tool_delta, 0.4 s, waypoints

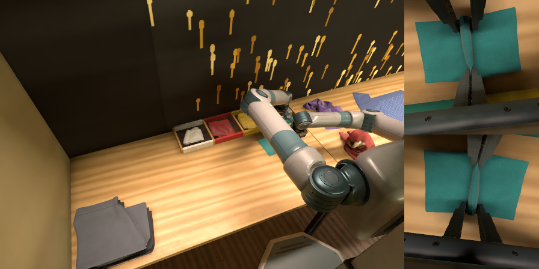R 449 1079 903, -6 98 18, 96 0 30, 27. L 416 1075 1000, 2 100 -7, -94 0 -34, 3. Base. Camera 1097, -1 73 68, 100 1 0

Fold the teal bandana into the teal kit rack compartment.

R500500500500500500494 L500500500500500500498 B500500500
